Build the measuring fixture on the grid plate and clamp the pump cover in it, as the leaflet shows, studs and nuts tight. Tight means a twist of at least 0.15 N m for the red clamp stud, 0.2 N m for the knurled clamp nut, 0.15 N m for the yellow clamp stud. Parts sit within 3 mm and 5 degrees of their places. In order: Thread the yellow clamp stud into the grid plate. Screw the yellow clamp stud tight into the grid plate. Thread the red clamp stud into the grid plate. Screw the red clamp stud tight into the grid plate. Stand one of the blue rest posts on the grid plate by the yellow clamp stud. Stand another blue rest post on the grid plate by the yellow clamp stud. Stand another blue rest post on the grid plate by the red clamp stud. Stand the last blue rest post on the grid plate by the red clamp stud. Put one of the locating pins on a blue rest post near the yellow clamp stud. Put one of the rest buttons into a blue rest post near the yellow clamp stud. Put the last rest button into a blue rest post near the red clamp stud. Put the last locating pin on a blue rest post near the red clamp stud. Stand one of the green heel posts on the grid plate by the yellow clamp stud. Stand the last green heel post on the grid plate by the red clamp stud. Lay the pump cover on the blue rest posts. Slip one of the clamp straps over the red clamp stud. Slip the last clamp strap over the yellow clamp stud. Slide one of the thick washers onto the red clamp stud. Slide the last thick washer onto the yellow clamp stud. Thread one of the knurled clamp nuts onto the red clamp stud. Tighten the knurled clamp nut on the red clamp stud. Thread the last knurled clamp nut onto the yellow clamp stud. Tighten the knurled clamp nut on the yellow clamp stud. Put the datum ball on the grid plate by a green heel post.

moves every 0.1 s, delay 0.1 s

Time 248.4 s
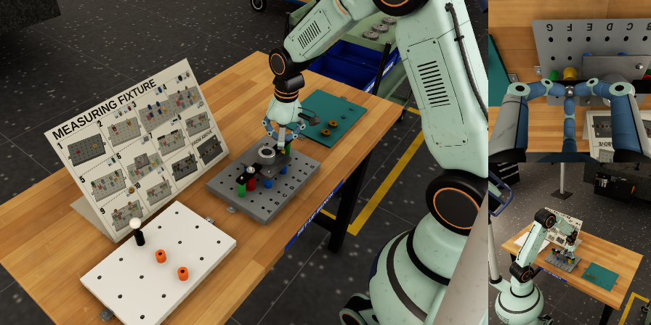C543 R524674455500600500406500465015t500484632i514507632m486508632e561549407

R500504500
R500500500
hold
hold
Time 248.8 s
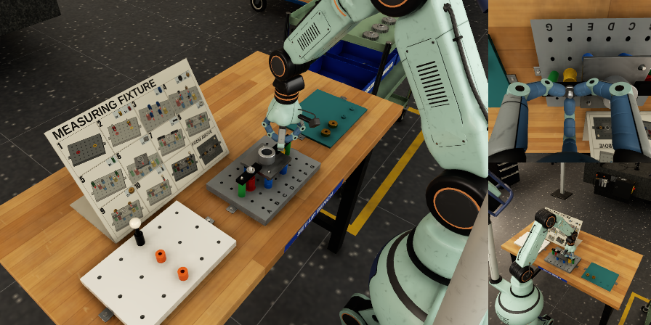C543 R524674456500600500406500465016t500484632i514507632m486508632e560549407

hold
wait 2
R500499500t500503498i496497497m504497497
Rt500501499i499499499m501499499
R500498500t500499500i501501500m499501500
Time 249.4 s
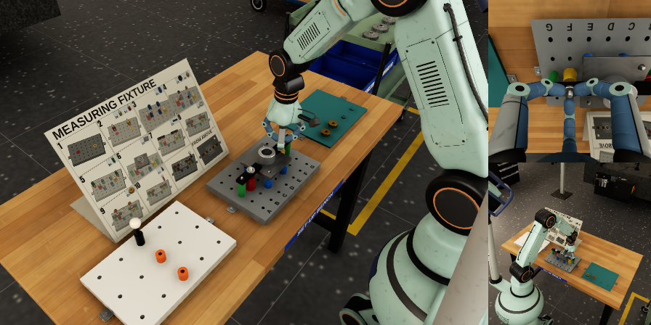C543 R524674456500600500406500465016t500484632i514507632m486508632e560549407

R500497500t500496500i503502500m497502500
R500492500t500494500i505503500m495503500
R500488500t500492500i507504500m493504500
R500488500m494504501
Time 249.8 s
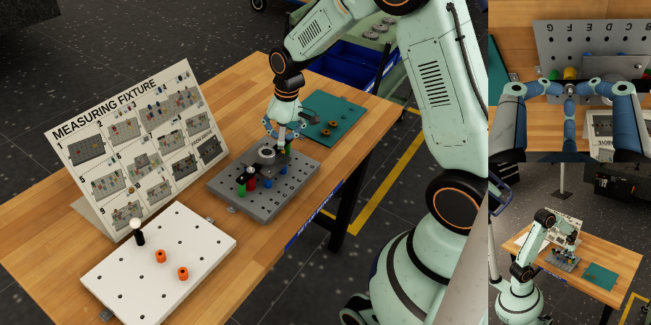C543 R524671456500600500406500465026t500478632i519510632m482510632e562548406

R500491499i503503501
R500494500
hold
Rt500499501
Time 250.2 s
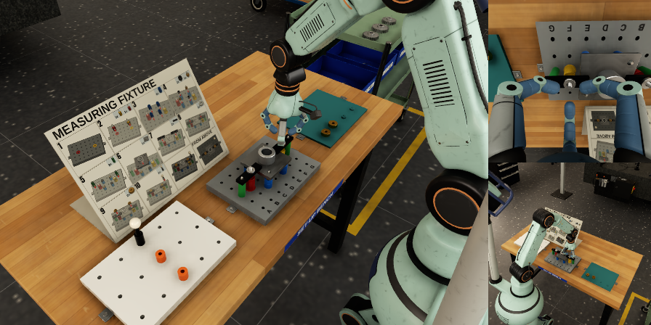C543 R524668455500600500406500465034t500474632i522513633m478513633e563547404

hold
Ri501500500
Rt500494506i506503506m494503506
Rt500478513i521512514m479512514
Rt500460515i533519515m466519515
Rt500453507i538522508m462522508
